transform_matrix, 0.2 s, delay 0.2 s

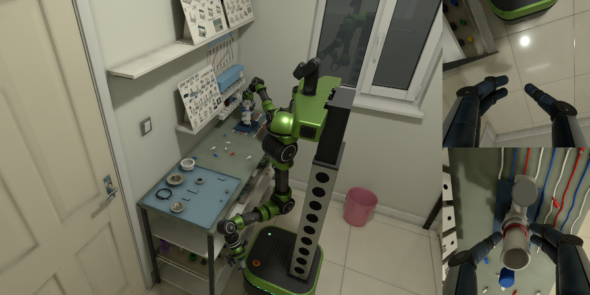R 583 -674 939, -1 -3 -100, -97 -26 2, 45, tips 0 -32 146, 12 30 146, -12 30 147. L 160 477 676, 0 0 -100, -94 35 0, 26, tips 0 22 146, 12 -21 146, -12 -21 146. Base. Camera -166 1298 1980, 37 -74 -56, -89 -45 0
right matrix: 0.259 -0.966 -0.009 0.583 -0.966 -0.258 -0.033 -0.674 0.029 0.017 -0.999 0.939; gripper: 0.045; thumb: 0.000 -0.032 0.146; index: 0.012 0.030 0.146; middle: -0.012 0.030 0.147
left matrix: -0.349 -0.937 -0.003 0.160 -0.937 0.349 0.004 0.477 -0.002 0.004 -1.000 0.676; gripper: 0.026; thumb: 0.000 0.022 0.146; index: 0.012 -0.021 0.146; middle: -0.012 -0.021 0.146
base: 0.000 0.000 0.000

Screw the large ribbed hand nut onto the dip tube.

right matrix: 0.259 -0.966 -0.001 0.582 -0.966 -0.259 -0.006 -0.675 0.005 0.003 -1.000 0.997; thumb: 0.000 -0.031 0.146; middle: -0.012 0.031 0.147
